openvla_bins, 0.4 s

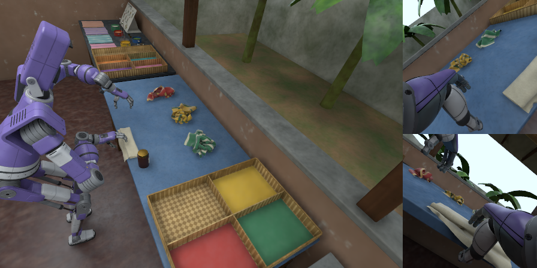R -514 52 1395, 41 48 77, 79 -61 -4, 69, tips 15 5 124, 21 89 125, 4 89 125, -12 89 122. L -523 -184 1489, -11 75 66, -97 6 -23, 77, tips 15 -1 124, 20 -93 125, 4 -93 125, -13 -93 122. Base. Camera 1025, 11 -74 -66

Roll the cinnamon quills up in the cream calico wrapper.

127 132 132 127 126 130 185 128 128 128 128 128 128 127 128 128 127 128 128 128 128 128 128 128 128 203 128 128 128 128 128 128 128 128 128 128 128 128 128 128 128
